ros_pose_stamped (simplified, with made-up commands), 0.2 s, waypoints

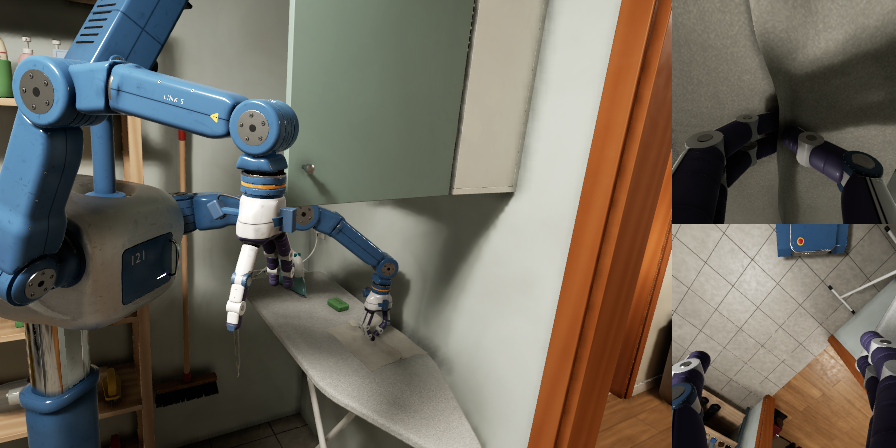R 545 -226 1329, 0 0 -100, 0 100 0, 126, tips 0 -75 146, 12 74 147, -12 74 147. L 586 531 894, -4 -5 -100, 70 71 -6, 0, tips 0 6 141, 12 -10 144, -12 -11 144. Camera 800 -769 1601, -26 93 -26, 96 29 7
right_pose: {position: {x: 0.5451, y: -0.2257, z: 1.3293}, orientation: {x: 0.000, y: -1.000, z: 0.000, w: 0.001}}
right_gripper: {position: 0.1261}
right_thumb: {thumb_x: 0.0000, thumb_y: -0.0749, thumb_z: 0.1456}
right_index: {index_x: 0.0115, index_y: 0.0736, index_z: 0.1467}
right_middle: {middle_x: -0.0115, middle_y: 0.0736, middle_z: 0.1467}
left_pose: {position: {x: 0.5865, y: 0.5310, z: 0.8937}, orientation: {x: -0.381, y: -0.924, z: 0.031, w: 0.010}}
left_gripper: {position: 0.0000}
left_thumb: {thumb_x: 0.0000, thumb_y: 0.0062, thumb_z: 0.1408}
left_index: {index_x: 0.0115, index_y: -0.0098, index_z: 0.1442}
left_middle: {middle_x: -0.0115, middle_y: -0.0110, middle_z: 0.1443}

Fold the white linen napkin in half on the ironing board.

right_pose: {position: {x: 0.5458, y: -0.2248, z: 1.3293}, orientation: {x: 0.000, y: -1.000, z: 0.000, w: 0.001}}
left_pose: {position: {x: 0.5840, y: 0.5308, z: 0.8971}, orientation: {x: -0.384, y: -0.923, z: 0.028, w: 0.012}}
left_thumb: {thumb_x: 0.0000, thumb_y: -0.0038, thumb_z: 0.1366}
left_index: {index_x: 0.0115, index_y: -0.0005, index_z: 0.1409}
left_middle: {middle_x: -0.0115, middle_y: -0.0020, middle_z: 0.1412}
